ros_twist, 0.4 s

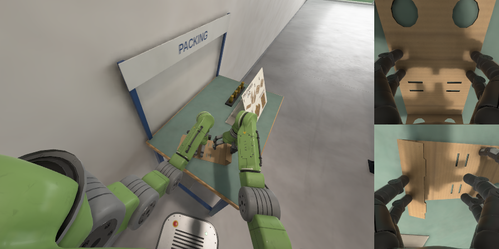R 529 -92 79, 1 17 -99, -6 98 17, 84, tips 19 -50 147, 18 50 147, -18 50 147, -18 -52 147. L 540 39 17, 0 0 -100, 100 -3 0, 105, tips 19 61 147, 18 -61 146, -18 -62 146, -18 61 147. Base. Head 14 50. Camera 103 18 751, 62 16 -77, 24 -97 0

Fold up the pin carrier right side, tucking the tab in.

right_twist: {linear: {x: 0.007, y: -0.093, z: -0.032}, angular: {x: -0.02, y: 0.05, z: -0.19}}
right_gripper: {position: 0.085}
right_thumb: {thumb_x: 0.000, thumb_y: 0.000, thumb_z: 0.000}
right_index: {index_x: 0.000, index_y: 0.000, index_z: 0.000}
right_middle: {middle_x: 0.000, middle_y: 0.000, middle_z: 0.000}
right_ring: {ring_x: 0.000, ring_y: 0.003, ring_z: 0.000}
left_twist: {linear: {x: 0.001, y: 0.000, z: -0.001}, angular: {x: 0.00, y: 0.00, z: 0.00}}
left_gripper: {position: 0.091}
left_thumb: {thumb_x: 0.000, thumb_y: 0.000, thumb_z: 0.000}
left_index: {index_x: 0.000, index_y: -0.002, index_z: 0.001}
left_middle: {middle_x: 0.000, middle_y: 0.002, middle_z: 0.000}
left_ring: {ring_x: 0.000, ring_y: 0.000, ring_z: 0.000}
cmd_vel: {linear: {x: 0.000, y: 0.000}, angular: {z: 0.000}}
head: {pan: 0.00, tilt: 0.00}
